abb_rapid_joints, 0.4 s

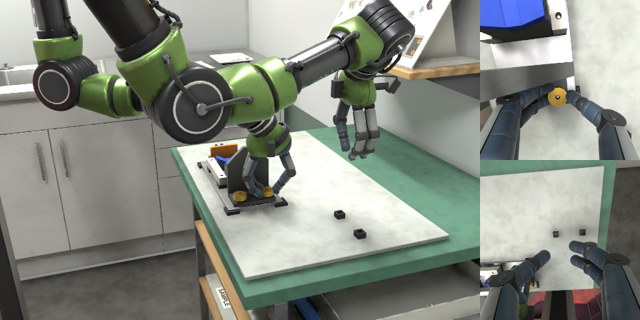R joints -10 22 85 40 -97 108, 588 -58 164, 0 0 -100, 2 -100 0, 27, tips 0 -23 145, 12 21 146, -12 22 146. L joints -30 -5 99 -22 -59 -161, 464 64 48, 4 16 -99, 98 -22 0, 17, tips 0 16 144, 12 -16 146, -12 -19 146. Torso joints 765. Base. Camera 149 -814 487, 26 89 -37, 96 -29 -3
T_ROB_R: MoveAbsJ [-10.3,22.2,84.8,39.8,-97.2,107.8], vmax, fine, tool0;
T_ROB_R: g_MoveTo 27.0;
T_ROB_R: Set_thumb [0.0,-22.6,145.3];
T_ROB_R: Set_index [11.5,21.2,146.0];
T_ROB_R: Set_middle [-11.5,21.8,146.0];
T_ROB_L: MoveAbsJ [-30.4,-4.6,98.9,-22.0,-58.6,-160.5], vmax, fine, tool0;
T_ROB_L: g_MoveTo 16.7;
T_ROB_L: Set_thumb [0.0,16.2,144.5];
T_ROB_L: Set_index [11.5,-15.7,146.1];
T_ROB_L: Set_middle [-11.5,-19.4,145.9];
Set_torso [765.1];
Set_base [0.0,0.0,0.0];

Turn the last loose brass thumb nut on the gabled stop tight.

T_ROB_R: Set_thumb [0.0,-22.5,145.3];
T_ROB_R: Set_index [11.5,21.3,146.0];
T_ROB_R: Set_middle [-11.5,21.3,145.9];
T_ROB_L: MoveAbsJ [-29.8,-5.4,99.7,-19.0,-56.7,-165.9], vmax, fine, tool0;
T_ROB_L: g_MoveTo 1.7;
T_ROB_L: Set_thumb [0.0,-5.8,133.7];
T_ROB_L: Set_index [11.5,2.6,138.3];
T_ROB_L: Set_middle [-11.5,-1.6,139.1];
Set_base [-0.1,-0.2,0.0];
